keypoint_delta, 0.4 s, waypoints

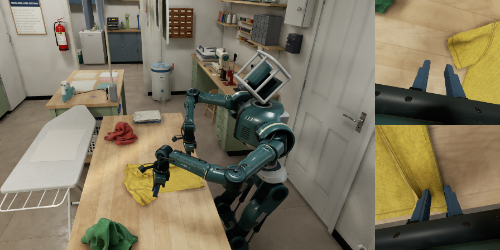R 25 881 1276, 0 100 0, -18 0 98, 26. L -129 805 900, -22 97 -3, -17 -1 99, 28. Base. Camera 1790, 1 46 89, 100 -2 0

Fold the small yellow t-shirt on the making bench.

R532490359499499500499500500 L464533526493498498493498498 B500500500
